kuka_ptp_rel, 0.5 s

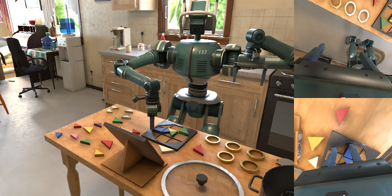R joints 82 26 -92 91 -97 85 129, 475 -80 57, 0 0 -100, -89 -46 0, 40. L joints 113 84 -75 135 -60 114 -123, 255 319 282, 0 0 -100, 0 -100 0, 110. Torso joints 359. Base. Camera 1368 364 590, -82 -44 -36, -46 89 -1

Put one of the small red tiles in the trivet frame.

R: PTP_REL {A1 -0.60, A2 4.80, A3 1.14, A4 -0.48, A5 -0.08, A6 0.27, A7 15.09}
L: PTP_REL {A1 -0.01, A2 0.05, A3 -0.01, A4 -0.01, A5 -0.03, A6 0.00, A7 -0.06}
